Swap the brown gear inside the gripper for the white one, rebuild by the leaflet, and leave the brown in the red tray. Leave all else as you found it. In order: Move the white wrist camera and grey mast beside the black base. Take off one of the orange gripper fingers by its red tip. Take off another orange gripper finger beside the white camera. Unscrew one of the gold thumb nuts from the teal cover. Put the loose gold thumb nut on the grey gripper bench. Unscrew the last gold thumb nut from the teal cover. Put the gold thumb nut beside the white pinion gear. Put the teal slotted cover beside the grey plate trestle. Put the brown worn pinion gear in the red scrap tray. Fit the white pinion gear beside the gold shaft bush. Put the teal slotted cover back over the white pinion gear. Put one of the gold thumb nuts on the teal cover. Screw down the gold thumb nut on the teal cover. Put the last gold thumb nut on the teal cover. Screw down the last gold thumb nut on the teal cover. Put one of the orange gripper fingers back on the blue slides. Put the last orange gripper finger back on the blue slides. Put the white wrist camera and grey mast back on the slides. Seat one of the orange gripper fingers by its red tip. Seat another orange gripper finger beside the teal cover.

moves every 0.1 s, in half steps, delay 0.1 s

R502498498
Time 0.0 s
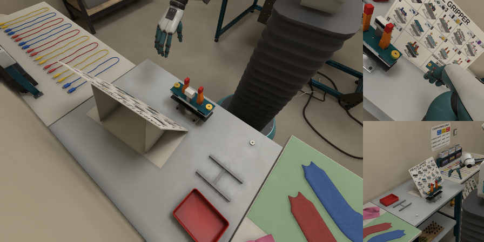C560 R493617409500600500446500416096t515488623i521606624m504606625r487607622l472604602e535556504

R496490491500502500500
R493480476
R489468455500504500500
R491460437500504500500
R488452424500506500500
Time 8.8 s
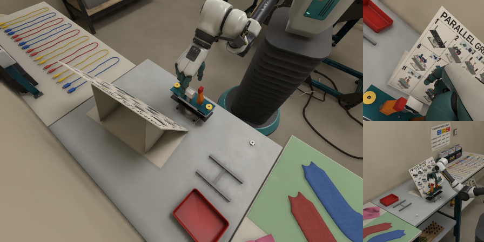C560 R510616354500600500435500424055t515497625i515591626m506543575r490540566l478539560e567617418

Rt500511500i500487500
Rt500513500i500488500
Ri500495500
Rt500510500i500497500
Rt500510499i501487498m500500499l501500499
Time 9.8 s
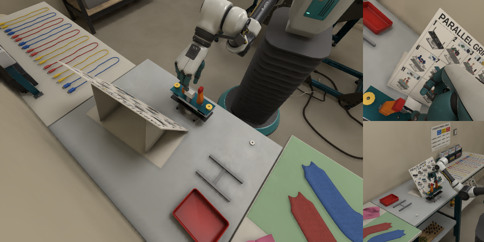C560 R510615354500600500435500424015t516525624i516565624m506543573r490540565l479539559e567616419

R502530498r500500502
R506530499
R506528501t500502500i499500500
R503518503t500507500i500496500
Ri500496500
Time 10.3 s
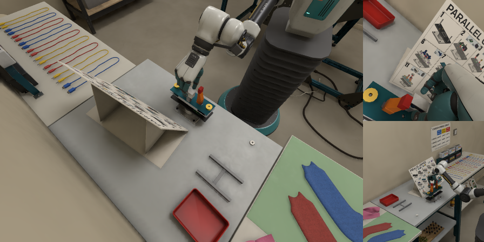C560 R510623354500600501435500424019t515523625i515571625m506543574r490540566l479539560e568620420

Rt500506500i500496500
Rt500505500i500496500
Rt500505500i500496500
Rt500505500i500496500
Rt500502499i500499500
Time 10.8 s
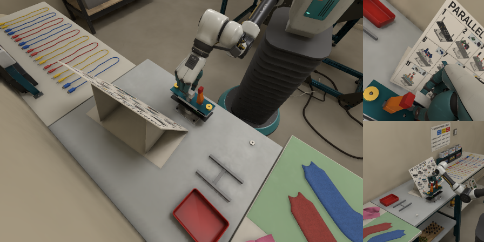C560 R510624354500600500435500424008t515531625i515565625m506543574r490540566l479539560e568621421

Rt501507497i501494498m500500499r500500499l500500499
Rt501512496i502488496m500500497r500500497l500500497
Rt501514495i502486495l501500497
Rt501513496i502487496m500500497r500500497
R504492501m500500497r500500497l501501497
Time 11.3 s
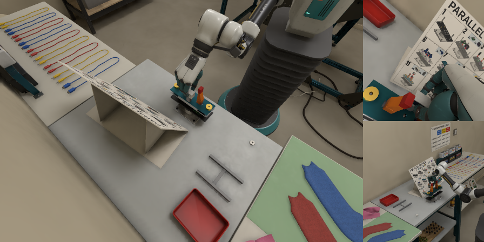C560 R510624354500600500435500424005t515533624i516564625m507544572r490540564l479539557e568621421

R504484501m500500497
R504476501m500500497r500500497
R504474501m500500497r500500497l500500498
R505470503
R506460501m500500497r499501498l500500498
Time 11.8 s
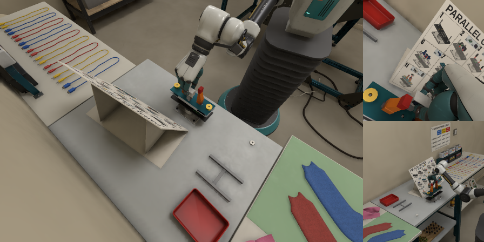C560 R510621354500600500435500424005t515533624i516564625m507544567r491540560l479540554e568620420

R504446501500502500500
R504428499500504500500
R505410497500506500500m500501498r500501499l500501499
R508404490500508500500
R513416480500508500500
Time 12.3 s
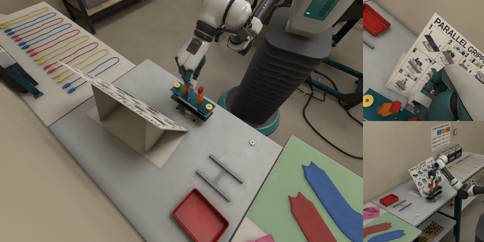C560 R510608354500600500433500425005t515533624i516564625m507544564r490541558l479540552e567611415

R519444471500508502500r500501499l500501499
R522474466500506502500
R525508460500506500500
R526534455500508500500t502513496r500501499
R528566449500510500500
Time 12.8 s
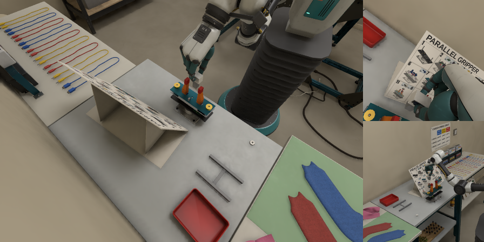C560 R514597347500600500429500430006t515533624i516564625m507545563r490542556l478542551e571601408

R529588445500512502500
R528600447500512502500
R527604451498514502500
R527608453498512500500
R526606455498512500500
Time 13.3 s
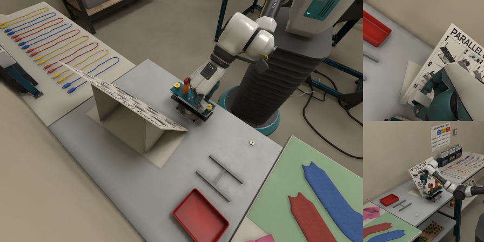C560 R520618334500600500423500437006t516533624i516564625m507545563r490543556l478542551e580608406

R525598462500510500500
R523588470500508500500
R517566479500506502500
R511548486
R508534493
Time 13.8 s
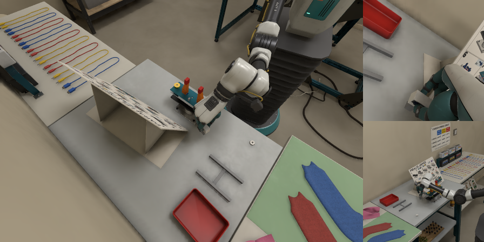C560 R525641325500600500418500443006t516533624i516564625m507545563r490543556l478542551e586613405

R502524498
R502512500
hold
hold
hold
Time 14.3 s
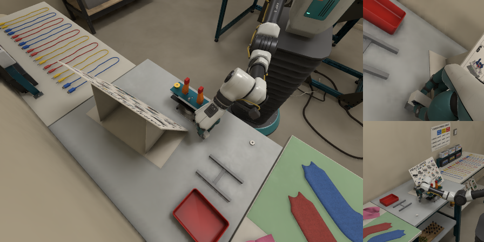C560 R525647324500600500418500443006t516533624i516564625m507545563r490543556l478542551e587614405

hold
R502496502
R502498502t501510497i501491497
R503498503t500503499i500497499
Rt500499500i500501500
R503498503t500497500i500503500
Rt500495500i500505500
Rt500488500i500510500m500499505r500500503l500498504
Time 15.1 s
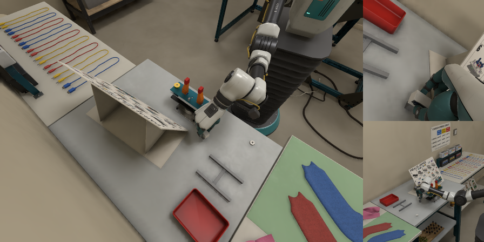C560 R525648324500600500418500443009t516531624i516566625m507545563r490543556l478542551e587614406

R502494500i500507500m500498507r500499503l500499503
R502480502t500493500i500503500m500499509r500498507l501498506
R503460507r500499504
R503432507500496500500m500501504l500500503
R502414509500494500500r500500502l500500502
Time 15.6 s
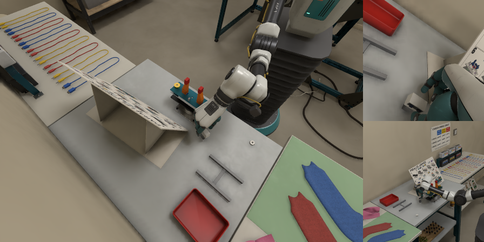C560 R525644325500600500418500443023t515520624i516573625m507543572r490541562l479539557e587614406

R495396515500490500500l500500502
R488392528500488500500i500501500r500499504l501499502
R480392545500486500500t500505500i500497500r500499502
R475402558500484500500t499500500i500501500m500500501r500500502
R466418572500484500500t500505500i500496500m499500500r499500500
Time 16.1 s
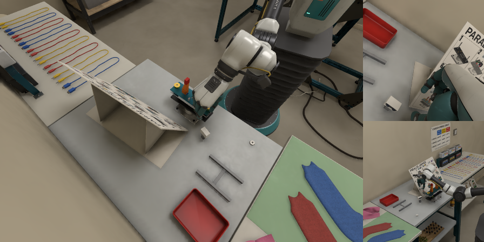C560 R522620331500600500423499436021t515522624i516572625m507544574r490540566l479539559e583609405

R459438583500484498500t500499500i500501500m499500501r500500501
R457460595502486498500i499500500
R455476601500486500500
R461490596500488500500
R467498583500490500500t500499500
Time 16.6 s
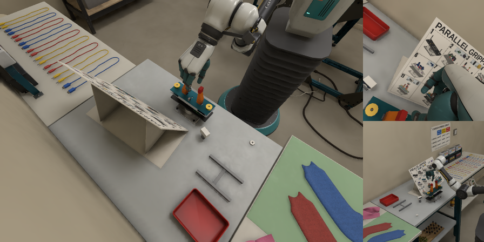C560 R511609352500600499432499427021t515522624i515572625m506544575r490540566l479539559e570611413

R478502565
R486504546502496498500
R495502523
R498498508500498500500
hold
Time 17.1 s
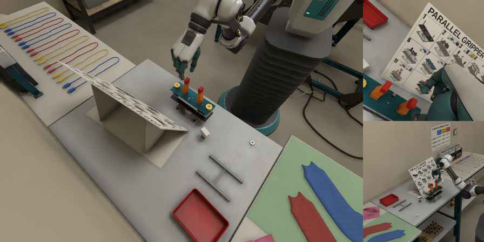C560 R507610364500600500435500424022t515521624i515572625m506544575r490540566l479539559e561617424

hold
hold
R503508503500502500500t500502500i500499500
R504518501t501507499i501494499m500500498r500500498l500500499
R504528501t500502500i500499500m501500500r500500499l500501500
R502530498t500507499i500494499m500500498r500500498l500501499
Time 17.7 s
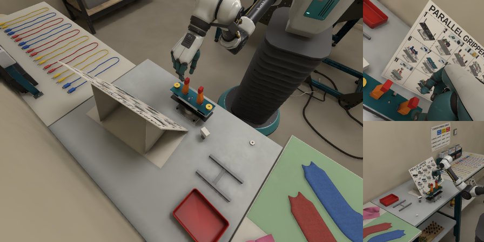C560 R507613364500600500435500424017t516525624i516569625m506544573r490540566l479539559e561618425

R502528500t499500500i500500501m500500501r500500501l500500501
R503524503t500506499i500495499m500500498r500500499l500500499
R504512501t500501501i500498501m500500501r500500501l500499501
Rm500500501
R502494498t500501501i500498501l500500501
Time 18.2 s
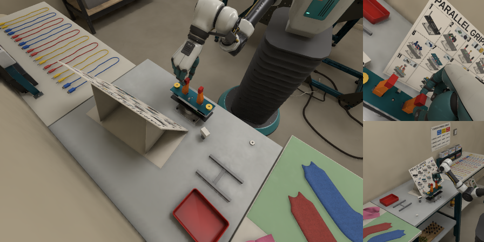C560 R507619364500600500435500424011t515529624i515566625m506543573r491540565l479539559e562622427

Rt500504500i500496500
Ri500495500
Rt500504500i500495500
Rt499504500i500495500
Rt500504499i500495499
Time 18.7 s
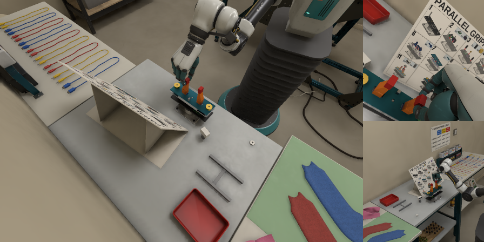C560 R507619364500600500435500424006t515532625i515562626m506543574r490540566l478539560e562622427

Rt501509497i502491497m500500497r500500498l501500497
R502492500t502514495i503486495r500500497
R502484500i502487495m500500497
R502476500t502515495i502486495m500500497r500500497l501500497
R504474501m500500497r500500497
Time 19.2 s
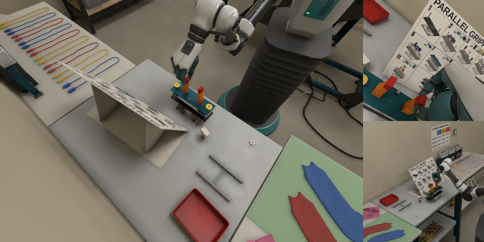C560 R506618364500600500435500424004t515533624i516561625m506544571r491540563l479539557e562621427

R504474501m500500497
R502474500t501514496m500500497r499500497l500500498
R498476502
R489476506m500500497r500501497l500500498
R471476512
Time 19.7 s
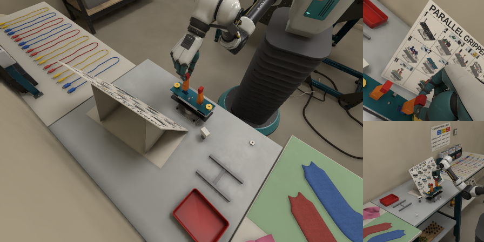C560 R506612364500600500435500424004t515533624i516561625m506544566r490540559l479539553e561617425

R451478518t502515495m500500497r500501498l500501498
R434486520
R426500521
R429520517m500501499r499502499l500501499
R435542516
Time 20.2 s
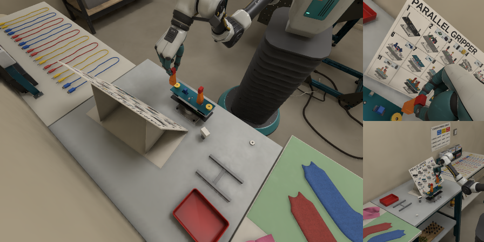C560 R492611368501600500435500424004t515533624i516561625m506544563r490541557l479540551e554611427

R446566513
R457590511
R469600510
R484594509
R495578505
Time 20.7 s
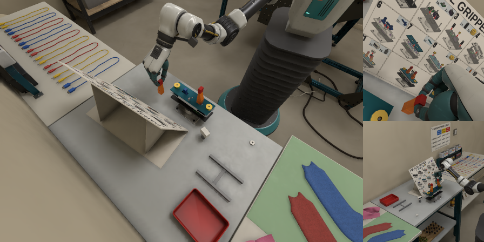C560 R480630370501600500435500424004t515533624i516561625m506545563r490542556l478541551e551614434

R502560502
R502540498t503514495r500501500l500501500
R504528499502500500500
R504516501
R504506501
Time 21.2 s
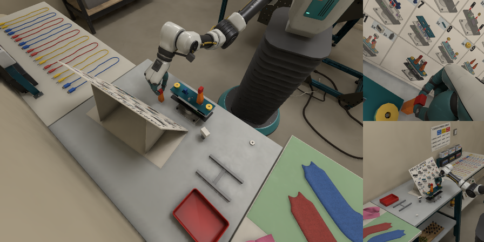C560 R479643370500600501435501424005t516533624i516561625m506545563r490543556l478542551e553620437

hold
hold
Rt501511497i501489496
R502498500t500504499i500496499
Rt500499500i500501500
Rt500497500i500503500
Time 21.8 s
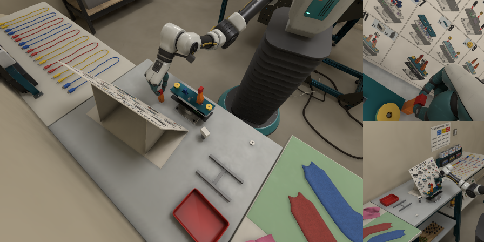C560 R479643370500600501435501424005t516533624i516561625m507545563r490543556l478542551e553620437

R504498501t500495500i500505500
R504494501t500489500i500511500m500499505r500498503l501498503
R503476503t499491500i499509500m500499506r500499503l500499503
R505456503t499494500m500500507r500498507l501498506
R510438500m500500506r500500504l500499503
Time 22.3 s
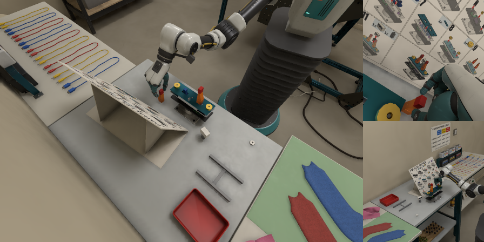C560 R479643370500600501435501424019t516523624i516571625m507544567r490542558l478541553e553620437

R520430492m500500505r500500504l500500502
R541424480r500500502l500500502
R564422471r500500502
R584428463m500500501r500500502
R593436459l501500501
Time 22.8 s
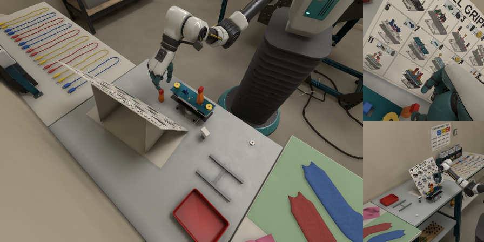C560 R486627367500600501435501424022t515521624i515573625m507544573r490541564l478540558e554616432

R599442458r500499501l501500501
R603448459500498500500r500499501
R598458462l500499501
R592466465
R571474475
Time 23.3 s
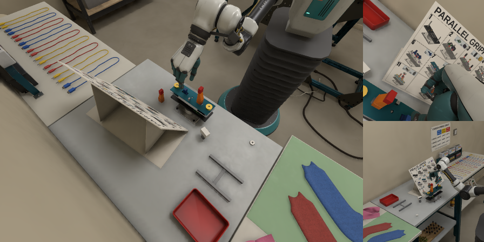C560 R509615357500600500435500424022t515521624i515573625m507544574r490540566l479539559e566617420

R551478483
R526486491
hold
hold
hold
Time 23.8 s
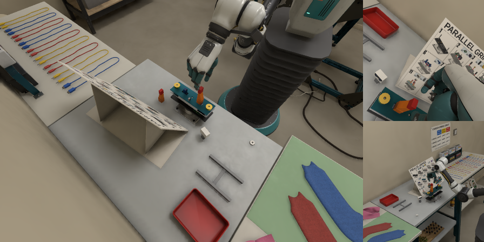C560 R519611353500600501435500424022t515521624i515573625m507544574r490540566l478539559e572617415

hold
R504506501t500502500i500497500
R504518499498502500500t500507499i500493499m500500499r500500499l501501499
R504530499t500502500i500498500m499500500r501500500l501500500
R504530499t500507499i500493499m500500499r500500499l500500499
R504526501t500498501i500502501m500500501r500500501l500500501
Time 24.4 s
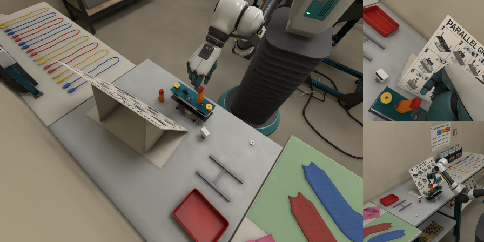C560 R520614353500600500434500424016t515525624i515568625m506544573r490540566l479539559e573619416

R504522501t500502500i500496500
R502512500t500502501i500497501
R500502500500498500500t500504500i500495500
Rt500504500i500495500
R500494502500500500500t500504500i501493500
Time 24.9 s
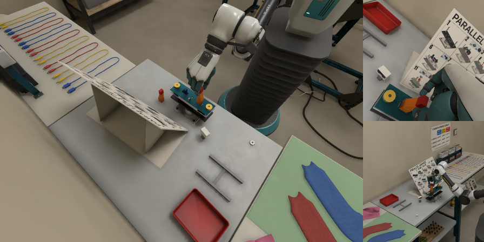C560 R519619353500600500435500424011t515528624i515565626m506543574r490540566l479539560e574622417

Rt500504500
Rt499501500i500496500
R504496501t500504499i500494498m500500499r500500499l500500499
Rt501510497i502489496m500500497r500500497l500500497
Rt502515495i503486494l501500497
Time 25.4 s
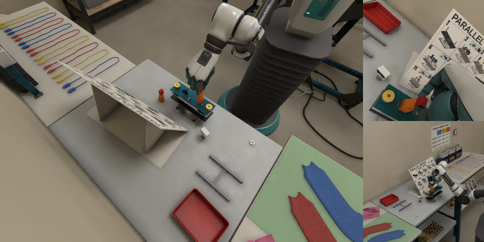C560 R519619353501600500435500424007t515530625i515560626m506544574r490540566l479539560e573622417

Ri502487495m500500497r500500497
Rt502516495i502486495m500500497r500500497l501501498
Rm500500497r500500497l501500498
R504492501t501515496m500500497r500500497l500500498
R504484501i502485495m500500497r500500497l500500498
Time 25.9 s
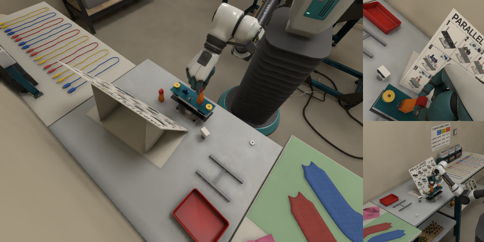C560 R519619353501600500435500424005t515531624i516559626m507544569r490540562l479540556e574622417

R502476500
R502474500t502514496m500500497r500501497l500501498
R502474500
R502474502m500500497l500501498
R504472499m500501498r499501498
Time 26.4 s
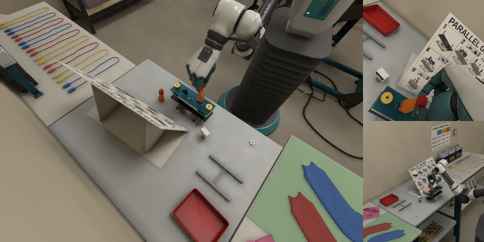C560 R519615352500600500435500424005t515531624i516559626m507544565r490541558l479541552e573618416

R509468496500496500500
R519466486500492502500
R531474472500488502500r500502499l500501499
R545488455500484500500
R556508441500476500500
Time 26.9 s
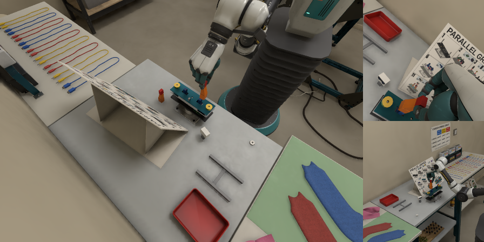C560 R522609350500600500438500421005t515531624i516559626m507545563r490542556l478541551e574615412

R564530432500470500500
R566552433500466502500
R563572438500464500500
R554588450500462500500
R538594465500466500500
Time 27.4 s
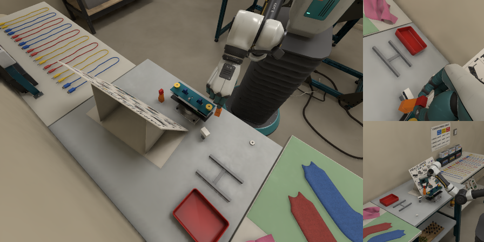C560 R536618335500600500459500409005t515531624i516559626m507545563r490543556l478542551e583615408

R523592478498472502500
R511578488498480500500
R505560497498486500500
R504540501t503515496m500500499
R503528503
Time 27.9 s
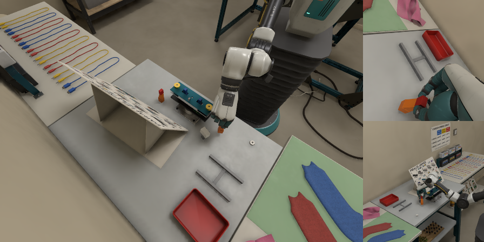C560 R541639329500600500480500402005t515531624i516559626m507545563r490543556l478542551e586623411

R503518503500498500500
R503510503
hold
hold
R503498503t501509497i501491497
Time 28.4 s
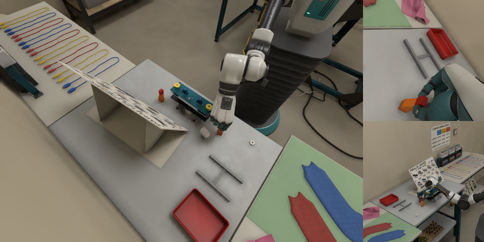C560 R541643329500600500481500402005t516532624i516559626m507545562r490543556l478542551e586625413

Rt500501500i500498500
Rt500498500i500502500
R504498501t500496500i500504500
R504496501t500492500i500509499m500500502r500499501l500499501
R504490501t499489500i499513499r500499502
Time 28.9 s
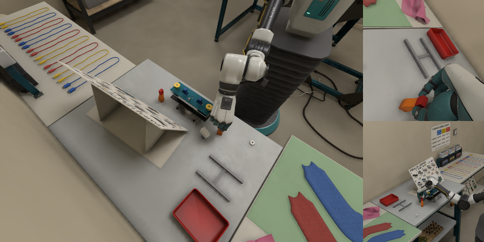C560 R541644329500600500481500402010t516528624i516562626m507545562r490543556l478542551e586625413

R502474500t499493500i499509500m500499506r500498506l501498505
R500454502t499497500m500500506r500499504l501499504
R494436507500508502500t500501500m500500506r500499507l501499506
R489430514500520502500m500500506l500499504
R476436525500530500500t500501500r500499505l500499504
